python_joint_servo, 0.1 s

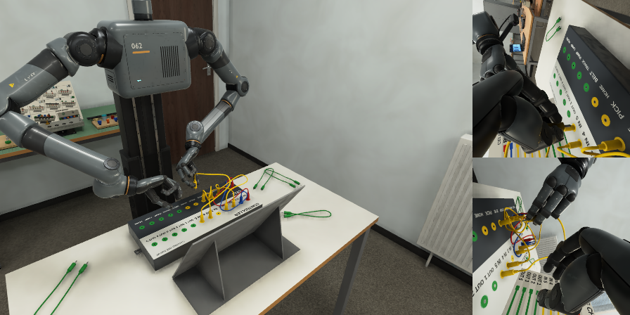R joints 5 66 -51 113 149 -23 -154, 360 -104 175, 57 45 -69, -26 89 36, 25, tips 17 26 124, 25 67 125, 6 67 125, -13 40 67. L joints -3 50 -78 114 -56 -32 28, 280 27 155, 64 6 -76, -12 99 -3, 5, tips 16 -33 124, 24 -53 125, 6 -55 125, -13 -42 57. Torso joints 901. Base. Camera 1104 -448 763, -68 57 -46, 63 77 2
right.servo_j([0.082, 1.158, -0.896, 1.976, 2.594, -0.400, -2.696])
right.gripper.move(0.025)
right.move_thumb(0.017, 0.026, 0.124)
right.move_index(0.025, 0.067, 0.125)
right.move_middle(0.006, 0.067, 0.125)
right.move_ring(-0.013, 0.040, 0.067)
left.servo_j([-0.056, 0.875, -1.364, 1.987, -0.977, -0.554, 0.495])
left.gripper.move(0.005)
left.move_thumb(0.016, -0.033, 0.124)
left.move_index(0.024, -0.053, 0.125)
left.move_middle(0.006, -0.055, 0.125)
left.move_ring(-0.013, -0.042, 0.057)
torso.move(0.901)
base.move(0.000, 0.000, 0.000)

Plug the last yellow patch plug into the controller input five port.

right.servo_j([-0.086, 1.069, -0.749, 1.966, 2.613, -0.394, -2.711])
right.move_thumb(0.016, 0.026, 0.124)
right.move_index(0.026, 0.068, 0.125)
left.servo_j([-0.057, 0.843, -1.360, 1.914, -1.035, -0.524, 0.558])
left.gripper.move(0.000)
left.move_thumb(0.017, -0.046, 0.120)
left.move_index(0.023, -0.048, 0.123)
left.move_middle(0.006, -0.049, 0.123)
